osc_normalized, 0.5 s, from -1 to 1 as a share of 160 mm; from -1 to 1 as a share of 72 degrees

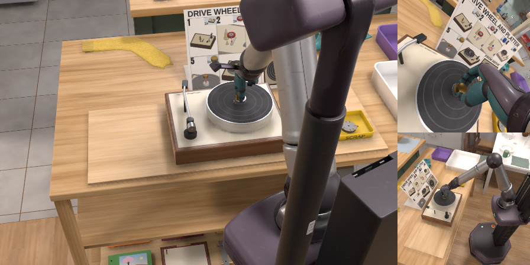R 565 -162 152, 0 1 -100, 87 -50 0, 19, tips 14 30 124, 23 63 125, 5 63 125, -10 43 56, -22 42 51. Base. Camera -392 533 1112, 63 -36 -69, -50 -87 0

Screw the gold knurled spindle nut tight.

[0.000, 0.000, 0.010, -0.004, 0.002, -0.570, 0.93, 0.000, -0.010, 0.000, 0.000, 0.000, 0.000, 0.006, 0.012, 0.001, 0.000, 0.000, 0.000, 0.000, 0.000, 0.000, 0.000, 0.000, 0.000]
